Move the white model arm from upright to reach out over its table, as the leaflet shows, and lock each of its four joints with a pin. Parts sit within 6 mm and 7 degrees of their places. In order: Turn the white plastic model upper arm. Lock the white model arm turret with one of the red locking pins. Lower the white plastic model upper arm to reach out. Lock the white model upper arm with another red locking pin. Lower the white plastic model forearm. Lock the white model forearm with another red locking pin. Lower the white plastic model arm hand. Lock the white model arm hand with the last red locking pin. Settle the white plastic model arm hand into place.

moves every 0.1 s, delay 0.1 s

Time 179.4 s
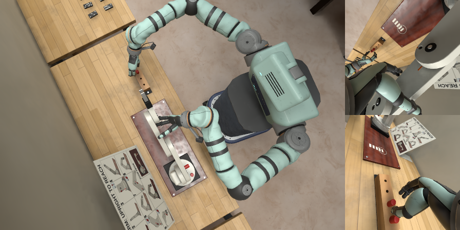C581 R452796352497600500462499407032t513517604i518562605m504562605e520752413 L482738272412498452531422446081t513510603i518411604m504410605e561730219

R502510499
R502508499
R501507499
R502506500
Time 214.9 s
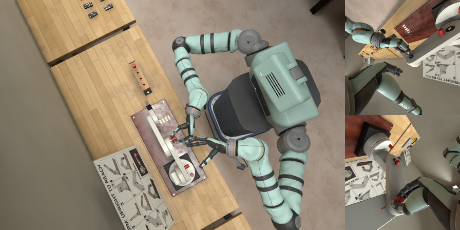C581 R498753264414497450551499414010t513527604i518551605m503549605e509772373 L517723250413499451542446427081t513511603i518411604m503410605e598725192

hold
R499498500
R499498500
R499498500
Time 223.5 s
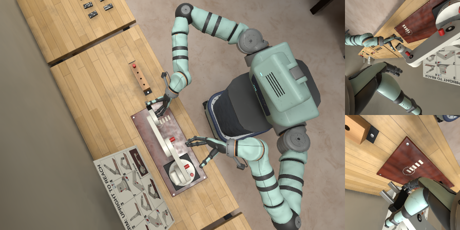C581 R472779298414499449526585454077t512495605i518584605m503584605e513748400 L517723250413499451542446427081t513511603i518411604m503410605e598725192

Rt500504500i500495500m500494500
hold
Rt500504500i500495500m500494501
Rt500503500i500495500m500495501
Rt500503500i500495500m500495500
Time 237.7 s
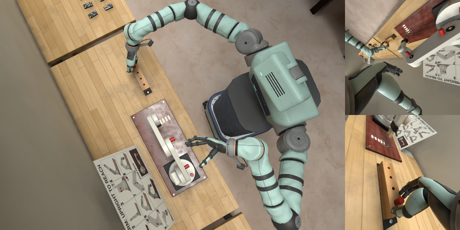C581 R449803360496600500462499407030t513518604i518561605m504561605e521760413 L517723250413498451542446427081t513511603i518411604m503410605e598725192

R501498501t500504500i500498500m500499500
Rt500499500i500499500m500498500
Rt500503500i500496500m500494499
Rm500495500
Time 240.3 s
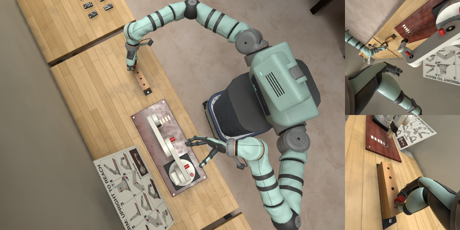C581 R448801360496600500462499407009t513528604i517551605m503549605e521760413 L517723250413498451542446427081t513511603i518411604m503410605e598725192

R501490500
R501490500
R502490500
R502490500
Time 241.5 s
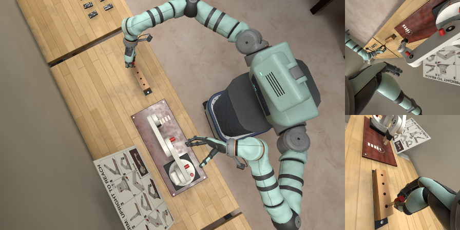C581 R449790360496600500462499407009t512528604i518551605m503549605e520755413 L517723250413498451542446427081t513511603i518411604m503410605e598725192

hold
hold
R503498497500499502500t501507498i500495498
R506497495500498504500t501506498
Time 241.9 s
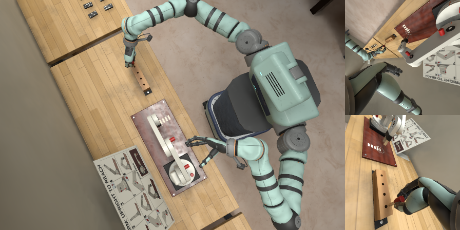C581 R449790359494600500463498407009t512528604i518551605m503549605e520755413 L517723250413499451542446427081t513511603i518411604m503410605e598725192

R508496494500498505500e503497505
R509496493499498506500
R510496492499497507500t501508498i499494498
R511496492499496507500
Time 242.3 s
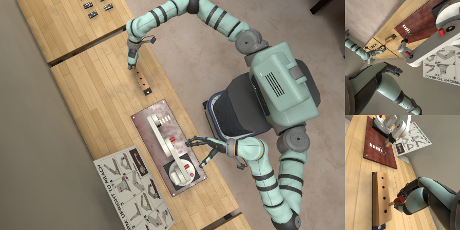C581 R452789356486599499467494406009t512528604i518551605m503549604e523754417 L517723250413498451542446427081t513511603i518411604m503410605e598725192

R512495491499496508500t502509497
R512494489499496509500i500493498
R513495488499496509500
R513496488499496510500
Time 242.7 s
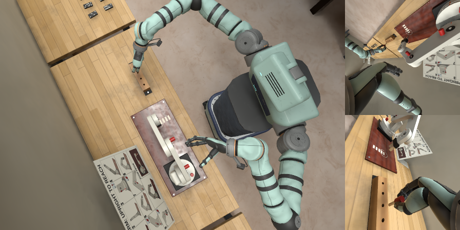C581 R456787352473596497473490404009t513529604i518551605m503549604e527753421 L517723250413498451542446427081t513511603i518411604m503410605e598725192

R512495488499495511500
R512494487499495511500
R513494487499495511500
R514495488499495512500
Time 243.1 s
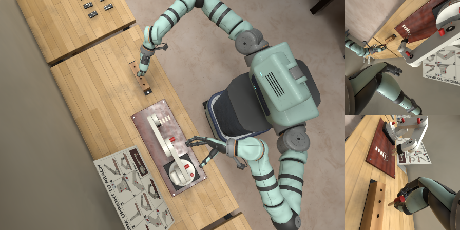C581 R460785346457590493483485403009t513529604i518551605m503549604e530753424 L517723250413498451542446427081t513511603i518411604m503410605e598725192

R515495487499494512500
R515496487499494512500
R514497487499494513500
R514497486499494514500
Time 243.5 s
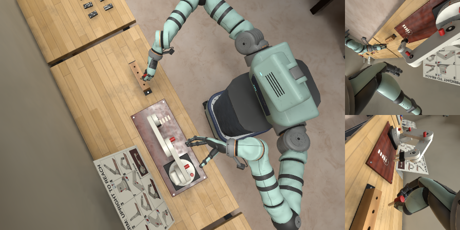C581 R465784340441580488495481402009t513529604i518551605m503549604e532753427 L517723250413498451542446427081t513511603i518411604m503410605e598725192

R515496486498494514500
R516496487498494513500
R516496488499494514500
R515497487499493514500
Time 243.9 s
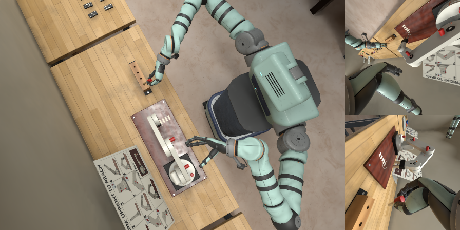C581 R471782333426565480508480402009t513529604i518551605m503549604e534756429 L517723250413499451542446427081t513511603i518411604m503410605e598725192

R514498487499493514500
R513499487499494515500
R512498487498494515500
R512496487498494514500
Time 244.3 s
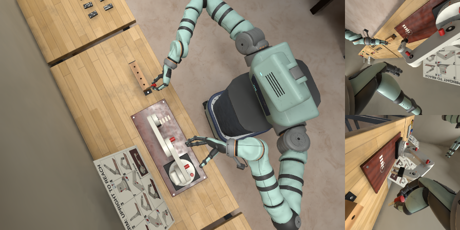C581 R475780327416547471522481404009t513529604i518551605m503549604e535764428 L517723250413499451542446427081t513511603i518411604m503410605e598725192

R513497487499494514500
R514498487499494513500
R514498486499494512500
R512498485499495512500
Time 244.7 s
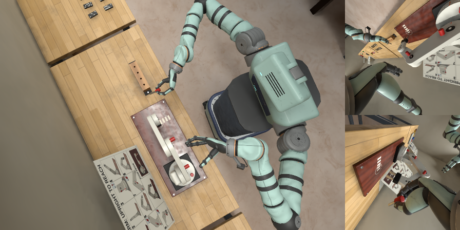C581 R481779320412529463534486407009t513529604i518551605m503549604e536773426 L517723250413499451542446427081t513511603i518411604m503410605e598725192

R512499485499495512500
R513498485499495511500
R512497484499496509500
R511497483499496508500
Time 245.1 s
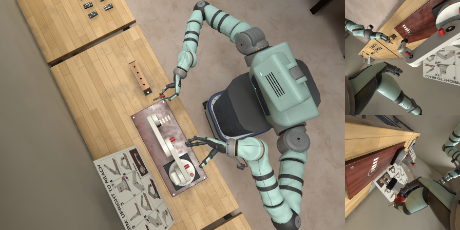C581 R485778313411513457543491410009t513529604i518551605m503549604e535782422 L517723250413499451542446427081t513511603i518411604m503410605e598725192

R511498482500496508500
R511497481500497507500
R511497482499497506500
R510497483499498506500
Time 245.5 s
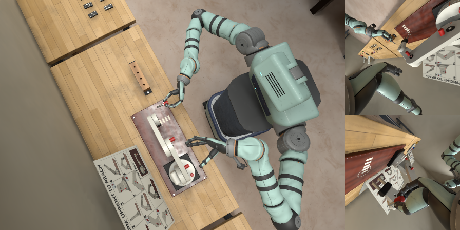C581 R490777303412502452548496412009t513529604i518551605m503549604e533789415 L517723250413499451542446427081t513511603i518411604m503410605e598725192

R509497484500498505500
R508496485500498504500t501507498m500497498
R507497487499498504500
R506498489499498503500
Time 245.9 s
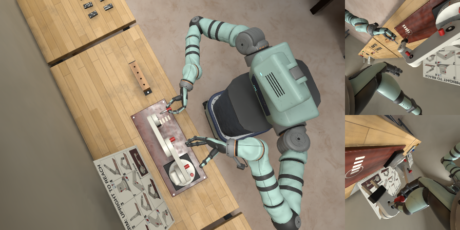C581 R493776297414497450550498414009t513528604i518551605m503548604e531793409 L517723250413499451542446427081t513511603i518411604m503410605e598725192

R504498493
R502498498
hold
Rt501508498m500499500
hold
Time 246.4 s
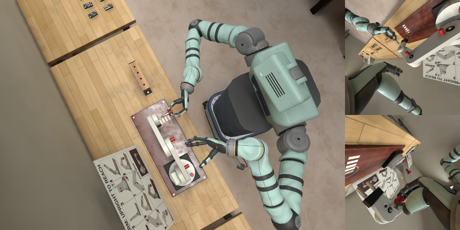C581 R494775295414496449551498414009t513528604i518551605m503548604e531794407 L517723250413498451542446427081t513511603i518411604m503410605e598725192

hold
hold
R500499501
hold
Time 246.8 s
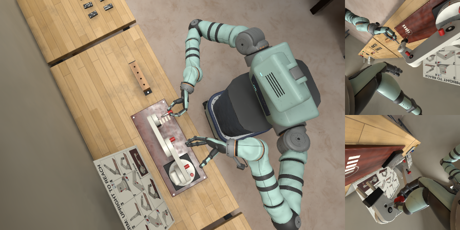C581 R494776296414496449551498414009t513528604i518551605m503549604e531794407 L517723250413499451542446427081t513511603i518411604m503410605e598725192

hold
hold
R500498499
R498498497
R498498497500501500500t501507499
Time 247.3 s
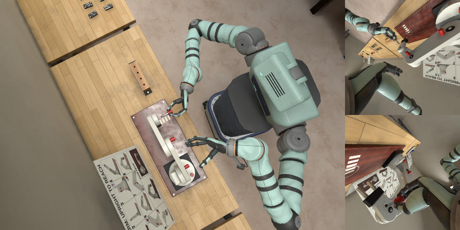C581 R493775295414496449551498414009t513528604i518551605m503549604e530794407 L517723250413498451542446427081t513511603i518411604m503410605e598725192

R498498497
R499498497
R499499497t501505498i499495498m501499500
R499499497500501500500t501504498i499497499m501500500
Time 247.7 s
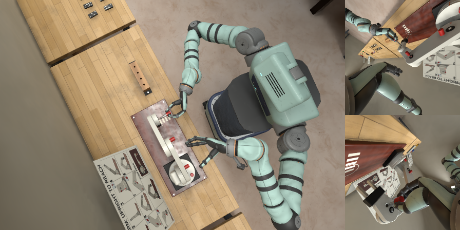C581 R492776293414496450550498414009t513528605i518551605m503549604e529794405 L517723250413499451542446427081t513511603i518411604m503410605e598725192

R499499497t501503499m500501501
Ri500498499
Rt500507498i500495499m500499500
Rt501508498m500498499
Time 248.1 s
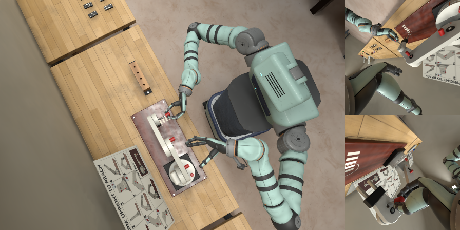C581 R491776293413496450550498413010t513527604i518551605m503549605e529795404 L517723250413499451542446427081t513511603i518411604m503410605e598725192

hold
Rt501506498
R501498501t500504499i499496499
R500498502t500503499m500499500
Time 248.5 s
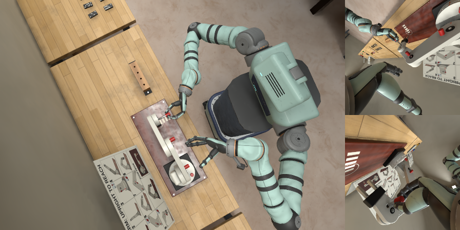C581 R491776293413496450550498413010t513528604i518551605m503549605e529795404 L517723250413499451542446427081t513511603i518411604m503410605e598725192

hold
R499499501i500497499
R499498500t500503500
Rm501500500
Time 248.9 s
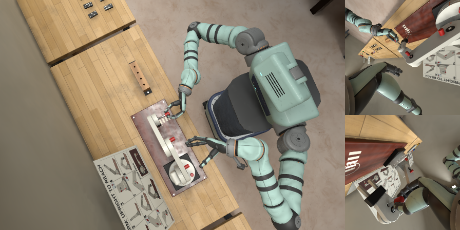C581 R490775293413496450550498413010t513527605i518551605m503549605e529794404 L517723250413499451542446427081t513511603i518411604m503410605e598725192

R500499500i500498499
R500499500t500502499
Ri500499500
R501498500m499500500
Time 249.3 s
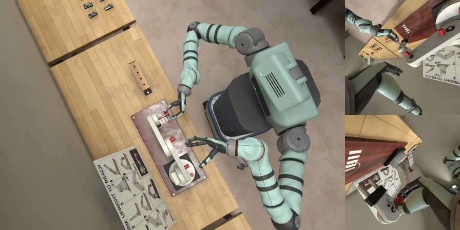C581 R490776293413496450550498413011t513527605i518551605m504549605e529794404 L517723250413499451542446427081t513511603i518411604m503410605e598725192

Rt500503499
Rt500504499i500497499
hold
R500498500t501504499
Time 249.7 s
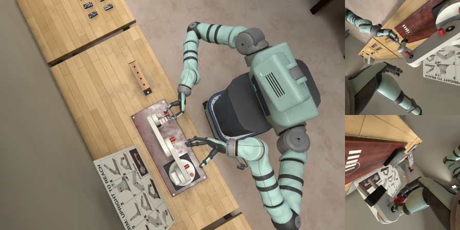C581 R490776293413496450550498413010t513527604i518551605m503549605e529794404 L517723250413499451542446427081t513511603i518411604m503410605e598725192

R500497500m500499499
R500498499
hold
R500499499t500505499i499496499
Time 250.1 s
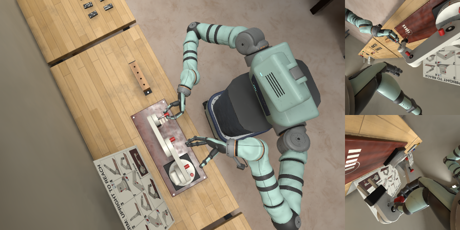C581 R490775292413496450550498413010t513527604i518551605m503549605e528794403 L517723250413499451542446427081t513511603i518411604m503410605e598725192

R499498499t500506499
R498498500i499495499m500499500
R497498500
R497498498t501504499i500496499
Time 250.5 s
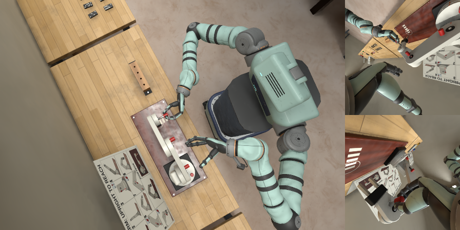C581 R488775292413496450550498413010t513528605i517551606m503549605e528794403 L517723250413499451542446427081t513511603i518411604m503410605e598725192

R497499498t501503499i500497499
R496499498
R497498498t500502499i500498499m501500500
R498498499
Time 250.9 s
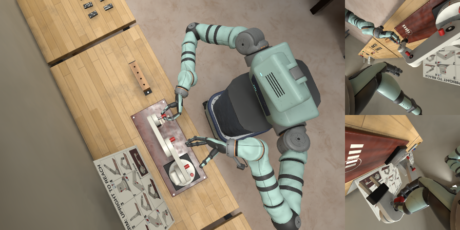C581 R486775291413496450550498413010t513527604i517551605m503549605e527793402 L517723250413499451542446427081t513511603i518411604m503410605e598725192

R498498499
R499498499t500504499i500497499
R499498499t500507499i500496499m500499500
R498498499t500508498i500495498m500498499
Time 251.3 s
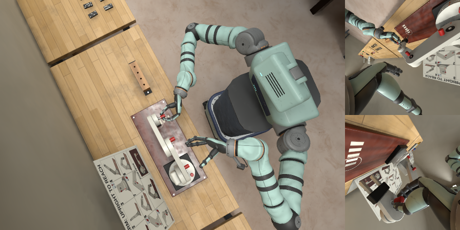C581 R485775290413496450550498413010t513527604i518551605m504549605e526792401 L517723250413498451542446427081t513511603i518411604m503410605e598725192

R498498499
R498499499t500506498i499495499
R498499499t500505499i499496500m500499500
hold
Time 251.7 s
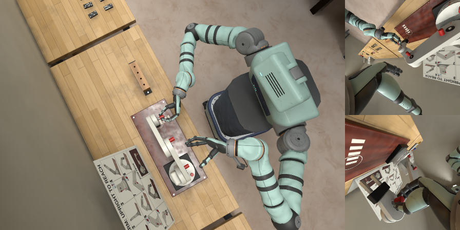C581 R484775290413496450550498413010t513528604i518551606m504549605e525792401 L517723250413499451542446427081t513511603i518411604m503410605e598725192

R500498500t500503499i500497499
hold
Rt500502499i500498499m499500500
hold
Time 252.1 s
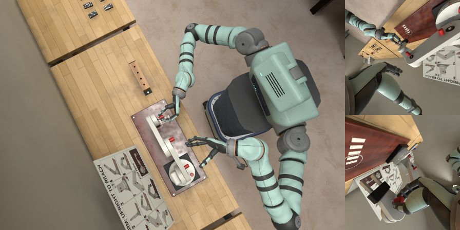C581 R484775290413496450550498413010t513527604i518551605m503549605e525792401 L517723250413499451542446427081t513511603i518411604m503410605e598725192

Rt500502500
R499498500500499501500
R498498500t501504499
R498498500t501503499m501500500
R499498499
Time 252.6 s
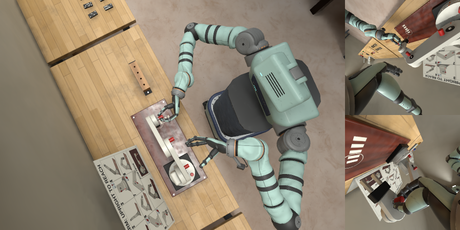C581 R483775289414495450551499414010t513527604i518552605m503549605e525791401 L517723250413498451542446427081t513511603i518411604m503410605e598725192

R499498499t500501500
R499498499t500502500
R499498499t500504499i500497499
R499498499t500504499
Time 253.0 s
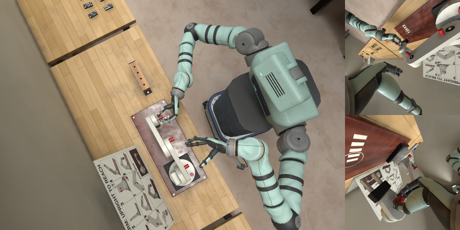C581 R482775289414495450551499414010t513527605i518552605m504549605e524791400 L517723250413499451542446427081t513511603i518411604m503410605e598725192

R499499498t500503499i500498499
R499499499t500502500
R500498499
R500498499t500504499i500497500m500499500
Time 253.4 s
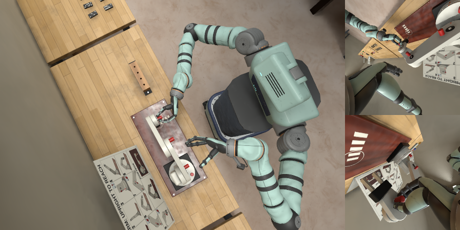C581 R481775288414495450550499414011t513527605i518552605m504549605e524791400 L517723250413499451542446427081t513511603i518411604m503410605e598725192

hold
Rt500503499
Ri499498499
Rt500502499m500501500
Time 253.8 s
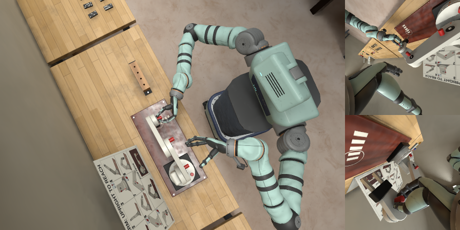C581 R481775288414495450550499414010t513527605i518551606m504548605e524790400 L517723250413499451542446427081t513511603i518411604m503410605e598725192

hold
Rt500502500
Rt500504500
Rt500507498i500495499m500498499
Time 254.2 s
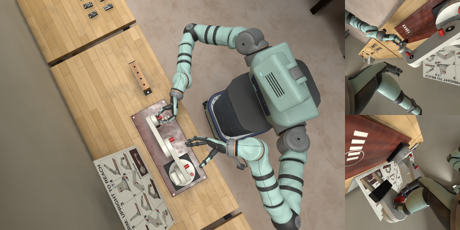C581 R481775288414495450550499414011t513526605i517552605m504549605e524790400 L517723250413499451542446427081t513511603i518411604m503410605e598725192

R502498500i500496499m500499499
Rt500505498
Rt500504499i500497499
hold
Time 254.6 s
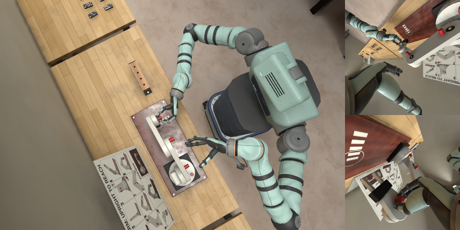C581 R481775288414495450550499414010t513527604i518551605m504548604e524791400 L517723250413499451542446427081t513511603i518411604m503410605e598725192

Rt500506499i500496499m500499500
Rt501511497i499494498m500498500
Rt501512497i499493498
R502497500
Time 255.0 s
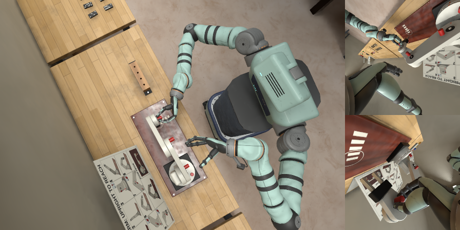C581 R481775288414495450550499414009t513527605i518551605m504547604e524791400 L517723250413499451542446427081t513511603i518411604m503410605e598725192

hold
R501498499t501512496
hold
hold
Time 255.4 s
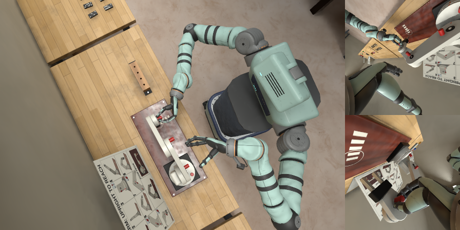C581 R481775288414495450550499414008t513528605i517551605m504547604e524791400 L517723250413498451542446427081t513511603i518411604m503410605e598725192

hold
R500498499
hold
hold
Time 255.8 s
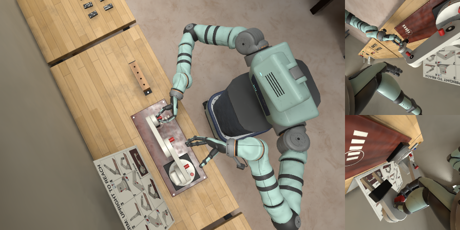C581 R481775288414495450550499414008t513528604i517551605m504547604e524790399 L517723250413498451542446427081t513511603i518411604m503410605e598725192

R501498499
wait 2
Rt500506499i500496499
Rt500499500i500499500
R502498500i500501500m500501500
Rt500499500i500502500m500502500
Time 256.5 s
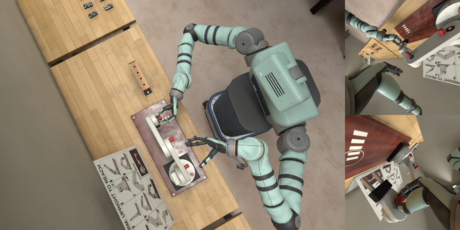C581 R481775288414495450551499414010t513526605i518551606m504547604e524790399 L517723250413499451542446427081t513511603i518411604m503410605e598725192

R502499501t500499500i500503500m500503500
Rt500498500i500503500m500504500
Rt500492500i500508500m500511501
Rt500488500i500512500m500516501
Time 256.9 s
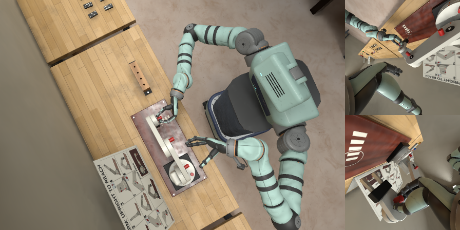C581 R482775288414495450551499414016t513524605i518555606m504550604e524791400 L517723250413499451542446427081t513511603i518411604m503410605e598725192

R502499501t500484500i500516500m500518501
Rm500514500
R503498502
R505498503
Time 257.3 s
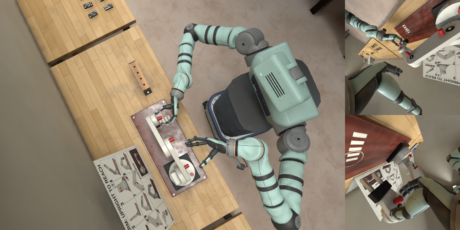C581 R482775288414495450551499414049t513509605i518571606m504570605e524791400 L517723250413499451542446427081t513511603i518411604m503410605e598725192

R505498503
R504498503
hold
hold
